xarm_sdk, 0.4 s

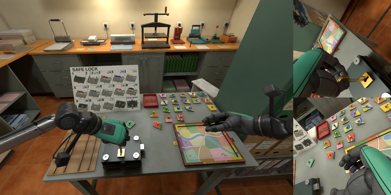R 399 -226 1030, 5 88 -48, 86 -28 -43, 50, tips 15 14 124, 21 79 125, 4 79 125, -13 79 122, -28 82 110. L 370 109 962, 32 2 -95, 9 99 6, 3, tips 15 -38 125, 20 -56 125, 3 -54 124, -13 -51 122, -28 -53 109. Base. Head 0 36. Camera 109 0 1395, 78 0 -63, 0 -100 0
right.set_servo_cartesian([399.4, -225.7, 1030.3, -137.7, -50.0, 37.1])
right.set_gripper_position(439)
right.move_thumb(15.2, 14.3, 124.4)
right.move_index(21.0, 78.8, 125.1)
right.move_middle(3.9, 79.0, 125.4)
right.move_ring(-12.5, 79.4, 121.5)
right.move_little(-27.5, 81.5, 109.6)
left.set_servo_cartesian([370.1, 108.5, 961.7, 176.7, 18.2, 174.0])
left.set_gripper_position(24)
left.move_thumb(14.8, -37.5, 124.6)
left.move_index(20.1, -56.4, 124.8)
left.move_middle(3.4, -54.0, 124.2)
left.move_ring(-12.6, -51.0, 121.5)
left.move_little(-28.0, -53.0, 109.5)
base.move(0.0, 0.0, 0.0)
head.move(0.0, 36.0)

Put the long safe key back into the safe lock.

right.set_servo_cartesian([399.2, -225.7, 1030.4, -137.7, -50.0, 37.1])
right.set_gripper_position(444)
right.move_thumb(15.4, 13.8, 124.4)
right.move_index(20.9, 79.0, 125.1)
right.move_middle(3.9, 79.1, 125.4)
right.move_ring(-12.5, 79.6, 121.6)
right.move_little(-27.5, 81.7, 109.6)
left.set_servo_cartesian([369.6, 108.2, 959.0, 175.6, 17.9, 173.6])
left.set_gripper_position(0)
left.move_thumb(14.1, -53.1, 119.2)
left.move_index(19.9, -47.0, 121.2)
left.move_middle(4.4, -48.0, 122.2)
left.move_ring(-12.5, -50.2, 121.2)
left.move_little(-27.8, -53.2, 109.2)
head.move(-0.1, 36.0)
